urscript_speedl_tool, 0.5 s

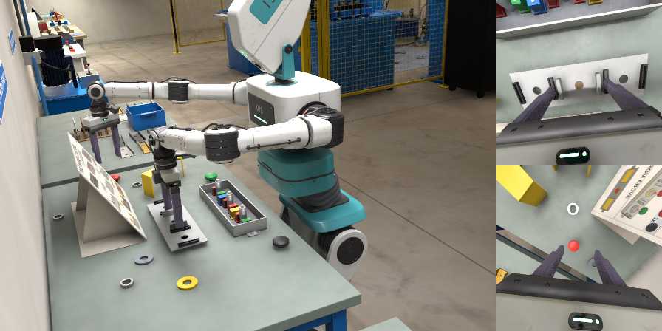R -586 643 1817, 0 100 0, -67 0 -74, 76. L -293 718 1433, 0 100 0, 39 0 -92, 124. Base. Camera 1606, -3 37 93, 100 8 0

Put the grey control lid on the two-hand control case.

speedl(in_tool([0.000, 0.000, 0.000, 0.00, 0.00, 0.00]), a=5) # right
rq_move(104) # right
speedl(in_tool([0.000, 0.000, 0.001, 0.00, 0.00, 0.00]), a=5) # left
rq_move(67) # left
set_base([0.000, 0.000, 0.000])
